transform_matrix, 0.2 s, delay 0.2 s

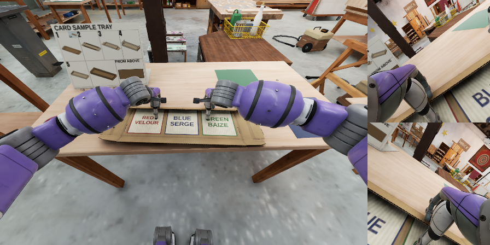R 595 -91 862, 13 1 -99, 99 -2 13, 40, tips 16 -15 122, 19 37 110, 5 43 113, -11 37 105. L 594 145 859, 12 -1 -99, -99 1 -12, 39, tips 17 17 121, 20 -38 108, 5 -38 105, -10 -36 102. Base. Camera 170 4 1274, 62 3 -78, 4 -100 0
right matrix: 0.016 0.991 0.133 0.595 1.000 -0.016 0.006 -0.091 0.008 0.133 -0.991 0.862; gripper: 0.040; thumb: 0.016 -0.015 0.122; index: 0.019 0.037 0.110; middle: 0.005 0.043 0.113; ring: -0.011 0.037 0.105
left matrix: -0.014 -0.993 0.119 0.594 -1.000 0.013 -0.006 0.145 0.005 -0.119 -0.993 0.859; gripper: 0.039; thumb: 0.017 0.017 0.121; index: 0.020 -0.038 0.108; middle: 0.005 -0.038 0.105; ring: -0.010 -0.036 0.102
base: 0.000 0.000 0.000

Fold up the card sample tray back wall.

right matrix: 0.015 0.988 0.151 0.590 1.000 -0.015 -0.002 -0.093 0.001 0.151 -0.989 0.851; index: 0.019 0.037 0.111; middle: 0.005 0.042 0.113; ring: -0.011 0.038 0.105
left matrix: -0.014 -0.988 0.153 0.592 -1.000 0.013 -0.006 0.145 0.004 -0.154 -0.988 0.851; gripper: 0.037; thumb: 0.017 0.016 0.122; index: 0.021 -0.037 0.108
